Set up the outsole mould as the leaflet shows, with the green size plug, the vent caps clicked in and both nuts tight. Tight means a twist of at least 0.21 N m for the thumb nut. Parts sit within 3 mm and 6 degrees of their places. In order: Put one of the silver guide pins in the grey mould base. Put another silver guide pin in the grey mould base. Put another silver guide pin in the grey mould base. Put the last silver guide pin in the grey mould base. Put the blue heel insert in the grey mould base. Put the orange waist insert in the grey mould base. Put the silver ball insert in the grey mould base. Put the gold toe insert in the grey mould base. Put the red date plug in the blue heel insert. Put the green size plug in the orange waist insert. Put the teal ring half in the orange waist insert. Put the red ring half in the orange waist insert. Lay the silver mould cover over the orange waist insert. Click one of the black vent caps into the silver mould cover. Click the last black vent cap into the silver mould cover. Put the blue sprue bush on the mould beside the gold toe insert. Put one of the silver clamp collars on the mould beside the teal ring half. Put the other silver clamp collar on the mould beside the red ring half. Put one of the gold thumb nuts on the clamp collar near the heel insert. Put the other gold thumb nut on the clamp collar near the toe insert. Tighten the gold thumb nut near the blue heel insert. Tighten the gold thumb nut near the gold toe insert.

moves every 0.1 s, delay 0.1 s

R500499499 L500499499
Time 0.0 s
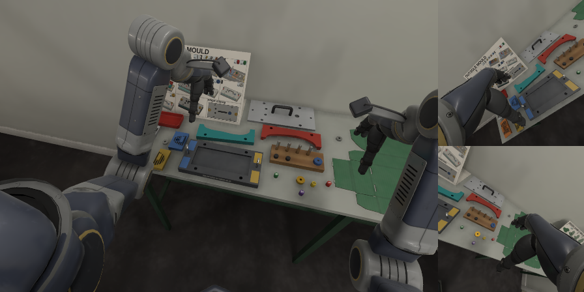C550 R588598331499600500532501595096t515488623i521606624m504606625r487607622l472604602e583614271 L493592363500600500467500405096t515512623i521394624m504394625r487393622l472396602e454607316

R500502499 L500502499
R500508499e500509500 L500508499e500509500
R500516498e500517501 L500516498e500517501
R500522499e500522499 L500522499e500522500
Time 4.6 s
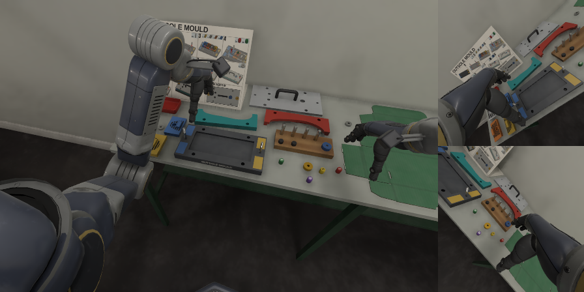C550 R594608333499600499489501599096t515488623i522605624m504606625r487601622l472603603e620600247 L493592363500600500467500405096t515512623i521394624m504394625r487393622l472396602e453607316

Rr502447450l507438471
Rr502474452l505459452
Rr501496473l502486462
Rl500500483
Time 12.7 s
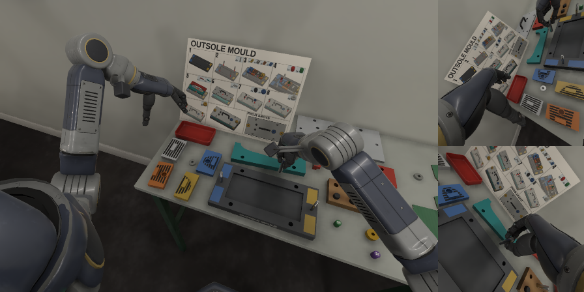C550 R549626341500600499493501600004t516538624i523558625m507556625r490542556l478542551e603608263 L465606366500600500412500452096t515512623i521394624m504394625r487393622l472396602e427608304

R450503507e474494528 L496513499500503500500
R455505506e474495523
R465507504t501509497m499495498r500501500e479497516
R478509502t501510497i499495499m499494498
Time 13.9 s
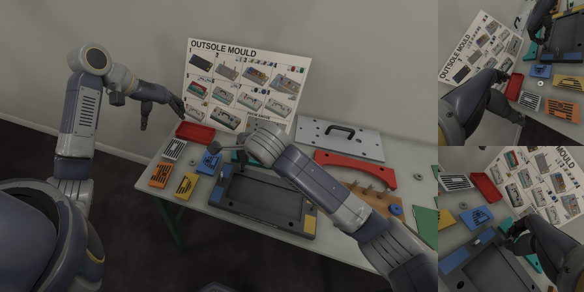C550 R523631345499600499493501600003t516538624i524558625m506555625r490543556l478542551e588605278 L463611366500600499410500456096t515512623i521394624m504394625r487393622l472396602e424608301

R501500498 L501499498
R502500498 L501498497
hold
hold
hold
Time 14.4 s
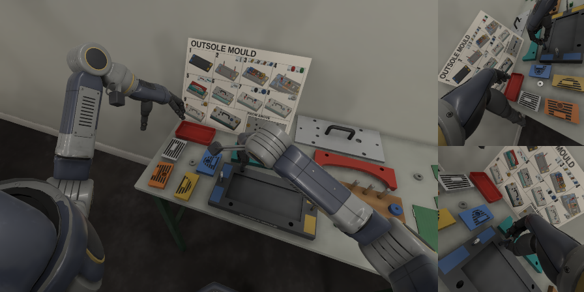C550 R523631345499600499493501600003t516538624i524558625m506555625r490543556l478542551e588606277 L464611365500600499410500456096t515512623i521394624m504394625r487393622l472396602e424608301

R502501500
R504503500
R503504500
R501504499
R500505498
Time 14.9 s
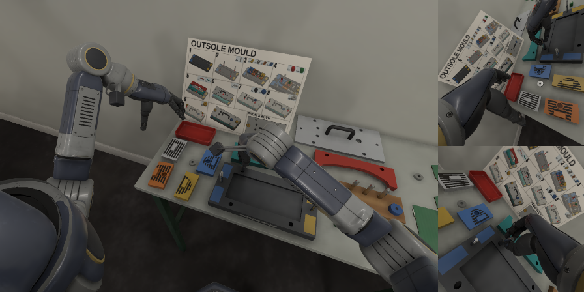C550 R524632345499600499493501600003t516539624i524558625m506555625r490543556l478542551e588606276 L464611365500600499410500456096t515512623i521394624m504394625r487393622l472396602e424608301

R501504499
R501502499
Rt499507498i498495498m500497499l500500501
hold
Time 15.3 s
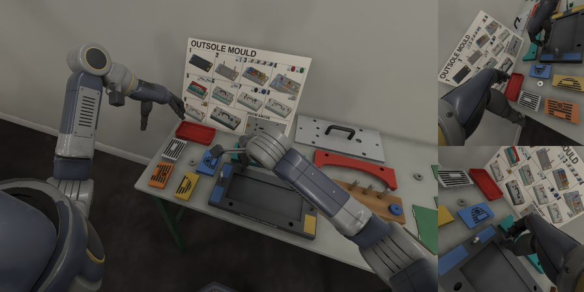C550 R524634345499600499493501600003t516539624i524558625m506555625r490543556l478542551e588607276 L464611365500600499410500456096t515512623i521394624m504394625r487393622l472396602e424608301

hold
R500505499
R499509499t499505498i500497499m500498499
R499507498t500502500i500499500m500499500
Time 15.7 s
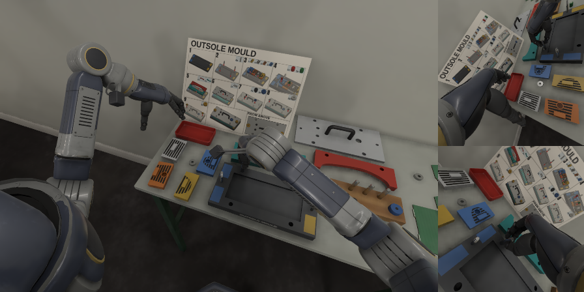C550 R524635345499600499493501600003t516538625i523558625m506555625r490543556l478542551e588608275 L464611365500600499410500456096t515512623i521394624m504394625r487393622l472396602e424608301

Rt500499500i500501500m500501500
Rt500498500i500502500m500502500
Rt500497500i500504500m500504500
Rt500496500i500504500m500505500
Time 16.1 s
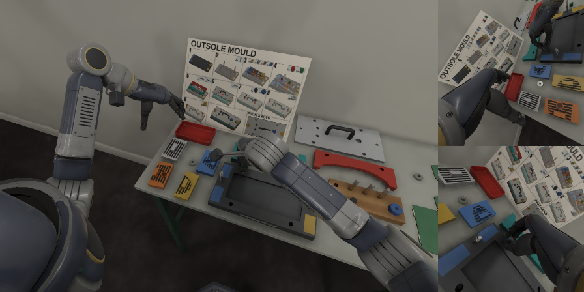C550 R524637345499600499493501600006t516536625i524559625m506556625r490543556l478542551e588608275 L464611365500600499410500456096t515512623i521394624m504394625r487393622l472396602e424608301

Rt500491500i500508500m500510500r500498503l501498503
Ri500505500r500499503l500499503
Rr500498506l501498505
Rr500500504l500500503
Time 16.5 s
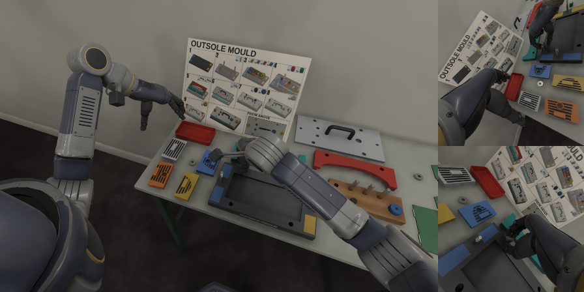C550 R524637345499600499493501600022t516529625i524566625m506565625r490542559l478540554e588608275 L464611365500600499410500456096t515512623i521394624m504394625r487393622l472396602e424608301

Rt499499500r500500504l500500503
Rr500500502l500500502
Rr500500502
Rl501500501
Rr500500502l501500501
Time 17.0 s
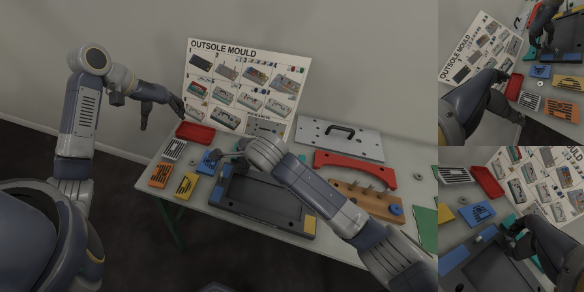C550 R524637345499600499493501600025t515527625i524567625m506567625r490541565l478540558e588608275 L464611365500600499410500456096t515512623i521394624m504394625r487393622l472396602e424608301

Rr500499501
Rr500499501l500499501
R501498499l500499501
R501490499
R502482499
R507479497e506491506
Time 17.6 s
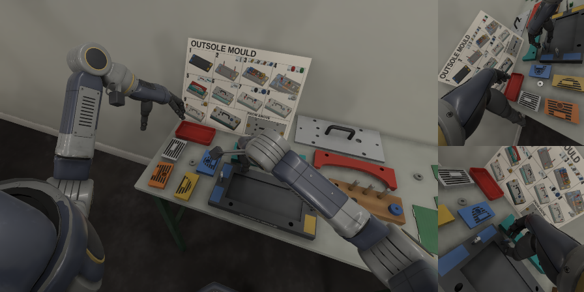C550 R524634345499600499493501600025t515527625i524567625m506567625r490540566l478539560e588608275 L464611365500600499410500456096t515512623i521394624m504394625r487393622l472396602e424608301

R515480495e511492501
R530484493e518498490
R544488491e524503481
R550491489e526505475
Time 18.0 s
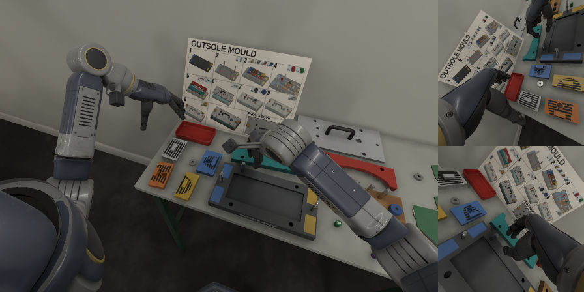C550 R534627343499600499493501600025t515527625i524567625m506567625r490540566l478539560e593605275 L464611365500600499410500456096t515512623i521394624m504394625r487393622l472396602e425608301

R550492489i500501500e525504473
R550494489e522504472
R550496490e520504472
R550497490e518503472
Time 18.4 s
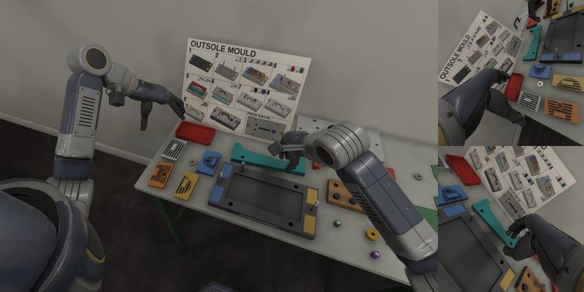C550 R556624339499600499493501600025t515527625i524568625m506567625r490540566l478539560e604608263 L463611365500600499410500456096t515512623i521394624m504394625r487393622l472396602e424608301

R551498490t500499500m500501500e515502472
R551499490e513502473
R550500489e511502475
R549502489e509501476
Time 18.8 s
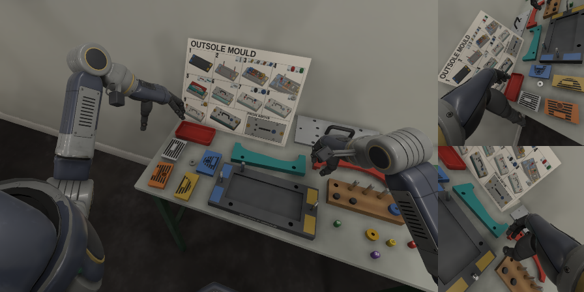C550 R578623336499600499493501600027t515526625i524568625m506568625r490540566l478539560e611609250 L463611365500600499410500456096t515512623i521394624m504394625r487393622l472396602e424608301

R549503490e508500478
R545505491e506500481
R539507491e504501484
R527508493e501502488
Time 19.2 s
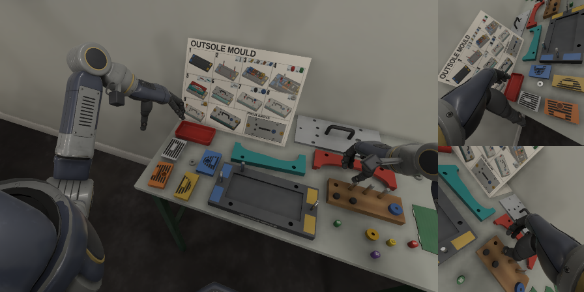C550 R599625332499600499493501600027t515526625i524568625m506568625r490540566l478539560e614610240 L463611366500600499410500456096t515512623i521394624m504394625r487393622l472396602e424608301

R516508496e499502492
R508505497
R502502498
hold
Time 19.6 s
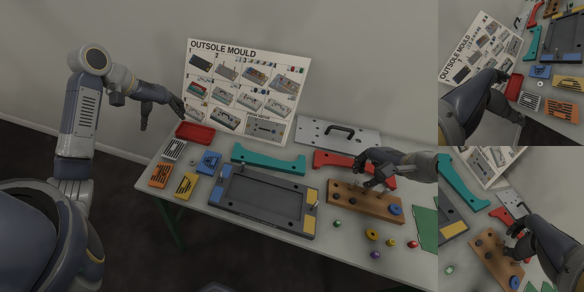C550 R605628331499600499493501600027t515526625i524568625m506568625r490540566l478539560e614611236 L463611366500600499410500456096t515512623i521394624m504394625r487393622l472396602e424608301

hold
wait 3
R499499500
hold
hold
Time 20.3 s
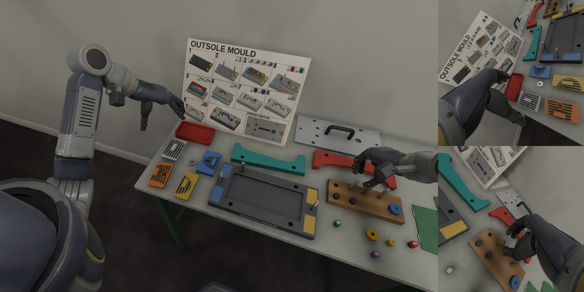C550 R605628331499600499493501600027t515526625i524568625m506568625r490540566l478539560e614611236 L463611366500600499410500456096t515512623i521394624m504394625r487393622l472396602e424608301

hold
R499506499
R498512500
R498514500
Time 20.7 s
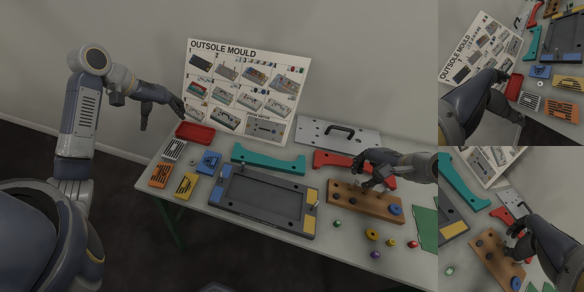C550 R604630331499600499493501600027t515526625i524568625m506568625r490540566l478539560e614611236 L463611366500600499410500456096t515512623i521394624m504394625r487393622l472396602e424608301

R499513499
R500512499
R500511499
hold
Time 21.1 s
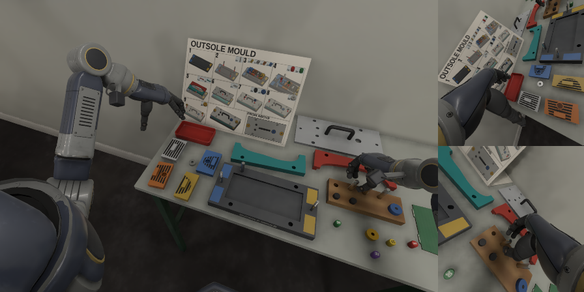C550 R604636332499600499493501600027t515526625i524568625m506568625r490540566l478539560e611614235 L463611366500600499410500456096t515512623i521394624m504394625r487393622l472396602e424608301

R500501499
hold
Rt500507500i500495500m500495500
hold
Rt500507500i500495500m500495500
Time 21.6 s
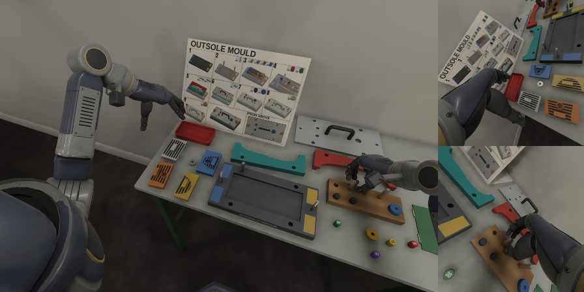C550 R604637332499600499493501600021t515529625i524565625m506566625r490540566l478539560e611615234 L463611366500600499410500456096t515512623i521394624m504394625r487393622l472396602e424608301

Rt500506500i500495500m500495500
Rt500506500i500495500m500495500
Rt500506500i500495500m500495500
Rt500506500i500495500m500495500
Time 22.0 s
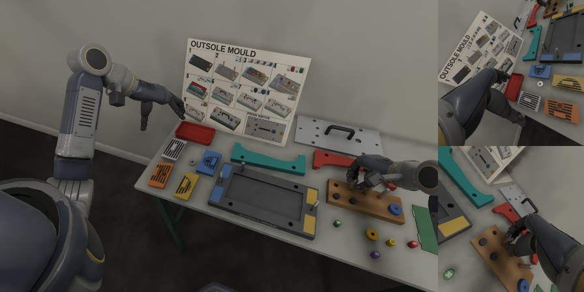C550 R604637332499600499493501600008t515536625i524559625m506559625r490540566l478539560e611615234 L463611366500600499410500456096t515512623i521394624m504394625r487393622l472396602e424608301

Rt500501499i500495500m500499500
Rt500505498i500499499m500498499
Rt501510497i499498499m500497498r500500499l501500499
Rt501514496i499497498m500494497r500500497l501500497
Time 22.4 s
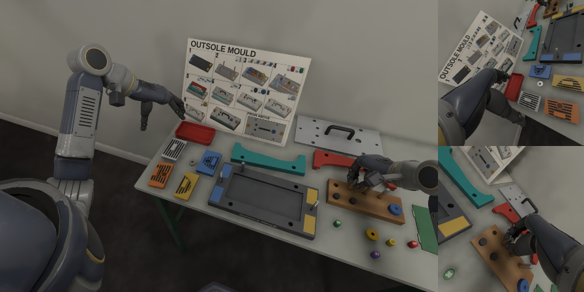C550 R604637332499600499493501600004t515538625i524556626m506558626r490540566l478539560e611615234 L463611366500600499410500456096t515512623i521394624m504394625r487393622l472396602e424608301

Rt501511497m500495498
Ri499495498r500500497l501500497
Rr500500497l501501497
hold
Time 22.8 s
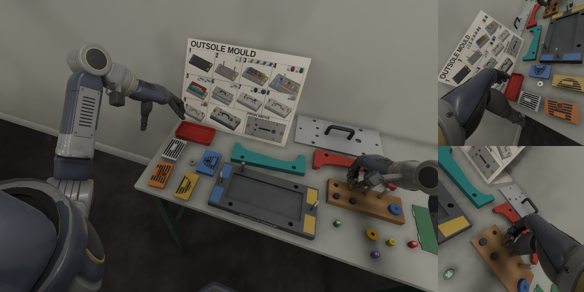C550 R604637332499600499493501600003t515540625i524557625m506558626r490540562l479539556e611615234 L463611366500600499410500456096t515512623i521394624m504394625r487393622l472396602e424608301

R499496499m500494497r500500497l500500498
R499491499r500501497l500500498
R497486499l500500498
R494483498r500501498l500501498
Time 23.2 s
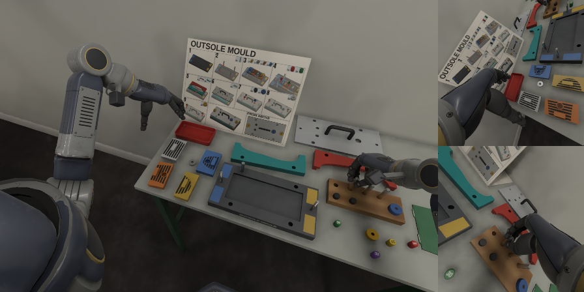C550 R604635331499600499493501600003t515540625i524557625m506558625r490541559l479540553e611614235 L463611366500600499410500456096t515512623i521394624m504394625r487393622l472396602e424608301

R483484496
R467486495t501510497r500501498l500501499e500500506
R455489494t501511496i498494498l500501499e497502508
R452492492e494504510
